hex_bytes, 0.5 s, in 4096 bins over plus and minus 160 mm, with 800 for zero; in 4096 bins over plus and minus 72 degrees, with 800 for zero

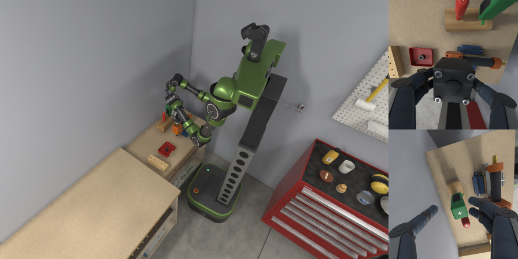R -101 1204 1377, 0 100 0, 71 0 -70, 57, tips 0 -38 145, 12 36 146, -12 37 147. L -36 1211 1174, 0 100 0, 58 0 81, 52, tips 0 35 145, 12 -35 147, -12 -35 146. Base. Camera 2218, 6 76 65, 100 -8 0

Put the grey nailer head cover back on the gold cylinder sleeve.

8008008008008008008A580080080080080080080080080080D7C78CF7917FF7FFB3A800800800800800800800800800800800800
